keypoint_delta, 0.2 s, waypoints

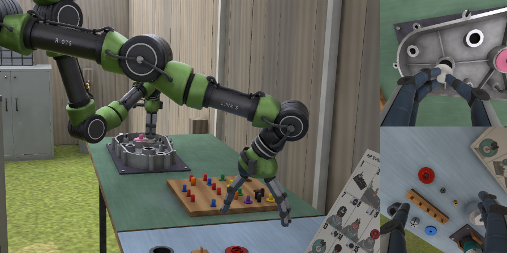R 160 434 1145, 0 100 -1, 90 0 -44, 126, tips 0 -75 146, 12 74 147, -12 74 147. L -144 453 2033, -3 100 -9, -6 9 99, 4, tips 0 10 144, 12 -13 146, -12 -10 146. Base. Camera 567, 1 20 98, 100 -3 0

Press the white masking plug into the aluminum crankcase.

R500500500 L495513504499500496499501505t500476486i500521490m500522490 B500500500
